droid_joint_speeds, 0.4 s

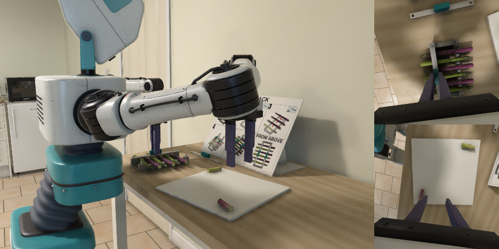R joints 114 61 -98 111 -75 98 -46, 408 -285 123, 0 0 -100, 99 12 0, 59. L joints 97 50 -90 125 97 -92 -105, 360 183 52, 0 0 -100, 1 -100 0, 13. Torso joints 306. Base. Camera -143 -948 376, 49 85 -18, 87 -50 0

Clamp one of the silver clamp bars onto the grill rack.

[0.00, 0.00, 0.00, 0.00, 0.00, 0.00, 0.00, 0.54, -0.01, -0.01, -0.01, 0.00, -0.01, 0.00, 0.00, 0.72, 0.000, 0.000, 0.000, 0.000]
